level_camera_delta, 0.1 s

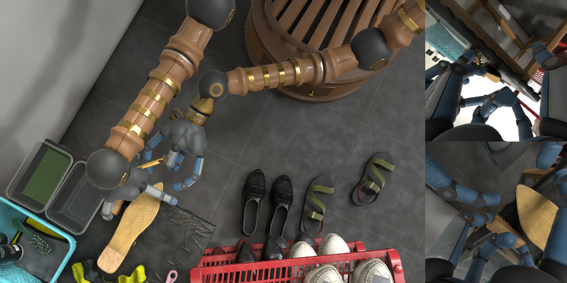R -218 982 71, -8 100 -1, -42 -4 -91, 111, tips 0 -23 179, 139 0 161, 0 107 178, 26 0 114. L -117 974 80, -47 41 -78, 22 91 35, 64, tips 0 110 179, 42 0 179, 0 26 114, -42 0 179. Camera 1013, 2 98 18, 100 -2 0

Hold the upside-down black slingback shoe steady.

R500495498500500500485t500505498i501500500m500491503r500500500 L500500500500500500499t500500500i501500501m500500500r499500501
